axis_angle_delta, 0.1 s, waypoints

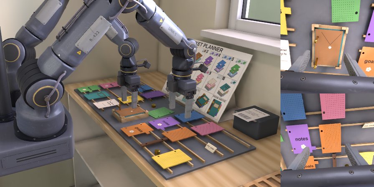R 525 -230 110, 0 0 -100, 1 -100 0, 83. L 440 2 73, 0 0 -100, 1 -100 0, 79. Base. Camera -88 -1059 552, 45 82 -35, 88 -48 1

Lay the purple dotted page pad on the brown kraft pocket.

right position: 0.0 0.1 0.0; rotation: 0.25 -0.22 -0.94 0.6
left position: 0.5 0.4 2.0; rotation: 0.41 -0.05 -0.91 0.5; gripper: 8.3
base: 0.0 0.0 0.0
